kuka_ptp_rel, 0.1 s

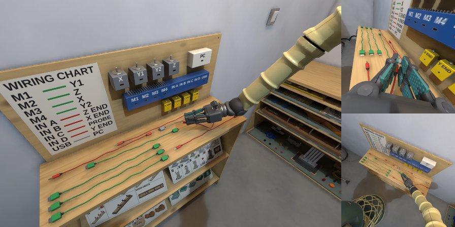R joints 137 41 -5 117 78 -50 15, 689 -283 894, 49 82 -29, 86 -52 0, 11. Torso joints 579. Camera 278 96 1387, 64 -42 -64, -55 -84 1

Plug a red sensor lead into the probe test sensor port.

PTP_REL {A1 1.01, A2 1.29, A3 -0.44, A4 0.85, A5 3.52, A6 1.52, A7 -2.20}
GRIP(0.0)
